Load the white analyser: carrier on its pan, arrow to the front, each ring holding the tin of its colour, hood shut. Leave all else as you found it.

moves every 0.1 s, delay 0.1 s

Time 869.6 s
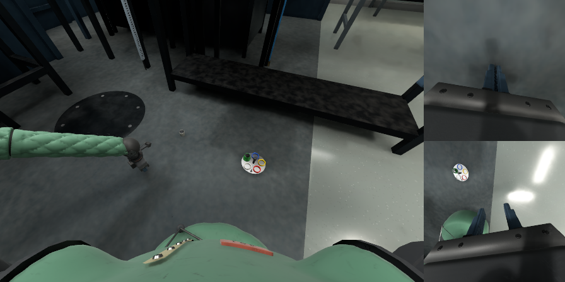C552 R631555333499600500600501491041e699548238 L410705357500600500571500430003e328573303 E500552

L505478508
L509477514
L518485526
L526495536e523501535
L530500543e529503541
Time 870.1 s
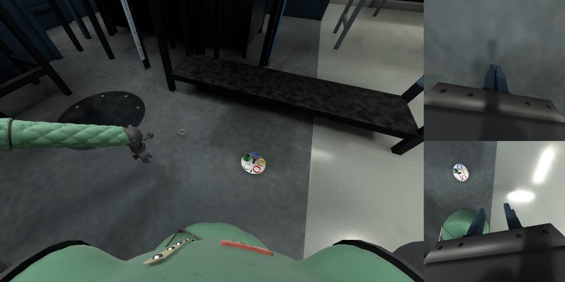C552 R631555333499600500600501491041e699548238 L416695366500600500571500430003e329570306 E500552

L531500546e531505540
L531501545e533508538
L531500545e534508536
L531500544e534505534
L531500545
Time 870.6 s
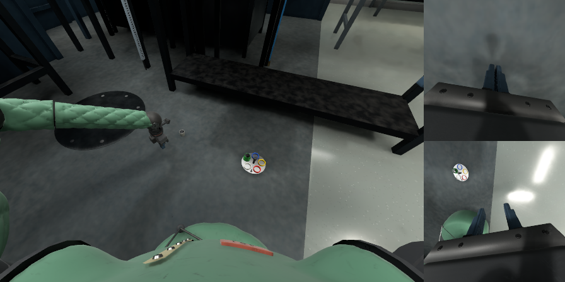C552 R631555332499600500600501491041e699548238 L433695391500600500571500430003e346573327 E500552

L531500546
L530501544
L530501543e538507527
L527501539e537507524
L519503528e527507516
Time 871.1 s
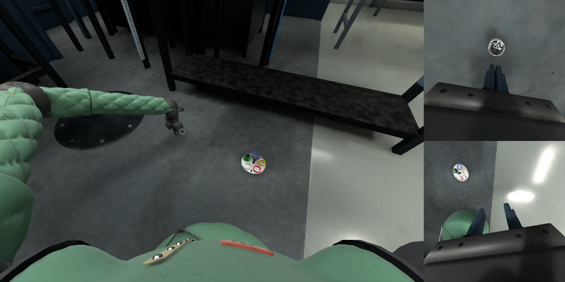C552 R631555332499600500600501491041e699548238 L450695415500600500571500430003e366576343 E500552

L511507516e517506509
L504507507
L501503502
hold
L500501500
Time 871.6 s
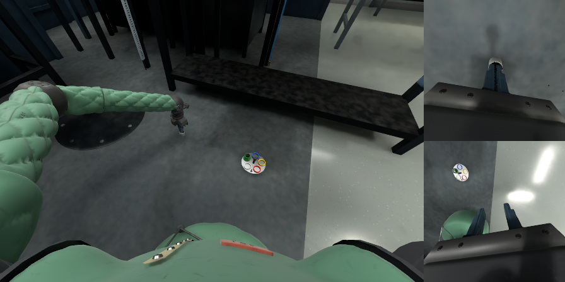C552 R631555332499600500600501491041e699548238 L454697422500600500571500430003e375579348 E500552

hold
hold
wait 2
L499500500
L499500499
hold
